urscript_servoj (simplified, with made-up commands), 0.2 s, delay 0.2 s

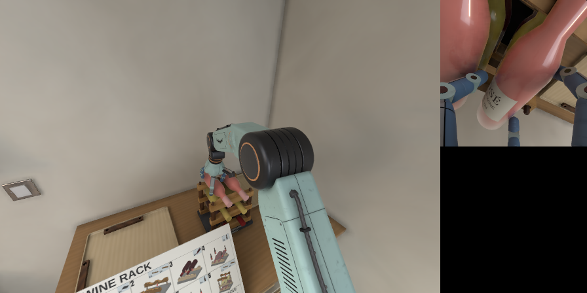R joints 8 30 81 3 52 -99, 617 -79 245, 23 0 -97, 1 100 0, 99, tips 0 -49 147, 55 32 147, -53 31 147. Torso joints 320. Base. Camera 50 168 743, 80 -41 -44, -45 -89 0
servoj([0.1421, 0.5211, 1.4075, 0.0509, 0.9127, -1.7295])
rq_move(77)
set_thumb([0.000, -0.049, 0.147])
set_index([0.055, 0.032, 0.147])
set_middle([-0.053, 0.031, 0.147])
set_torso([0.320])
set_base([0.000, 0.000, 0.0000])

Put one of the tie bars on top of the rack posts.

servoj([0.1236, 0.4579, 1.3861, 0.0393, 1.0072, -1.7197])
rq_move(76)
set_thumb([0.000, -0.049, 0.146])
set_middle([-0.054, 0.031, 0.146])
